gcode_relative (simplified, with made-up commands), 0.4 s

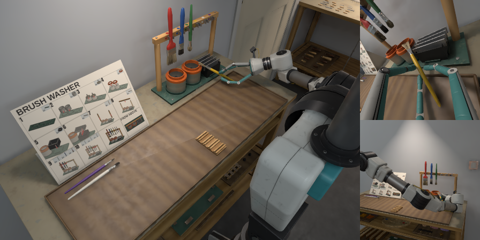R 594 -548 51, 73 55 -40, -6 -54 -84, 25, tips 0 -19 199, 16 9 199, -16 9 199. Base. Camera -30 386 851, 49 -50 -72, -70 -71 2

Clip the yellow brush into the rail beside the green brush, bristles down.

G91 G1 X-1.4 Y-1.4 Z-0.9 A0.0 B0.0 C0.0 S16.0
M100 (thumb) 0.0 8.8 -0.1
M100 (index) -4.3 -3.3 -0.1
M100 (middle) 5.3 -3.3 -0.1
